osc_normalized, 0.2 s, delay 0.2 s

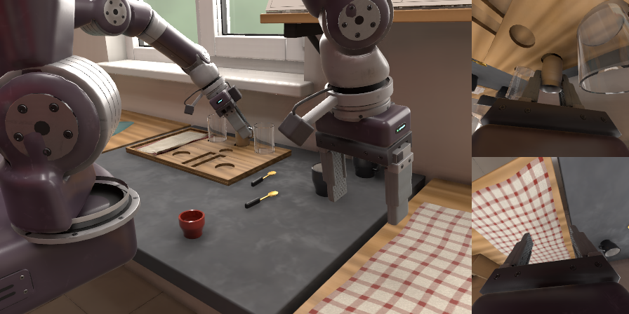R 337 -379 933, 21 -2 -98, 9 100 0, 75. L 659 137 854, 36 -41 -84, 75 66 0, 37. Base. Camera -95 -594 1161, 66 67 -34, 70 -71 -4

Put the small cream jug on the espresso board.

[0.000, 0.000, 0.000, 0.000, 0.000, 0.000, -0.59, -0.005, -0.003, 0.000, 0.000, 0.000, 0.000, 0.29, 0.000, 0.000, 0.000]
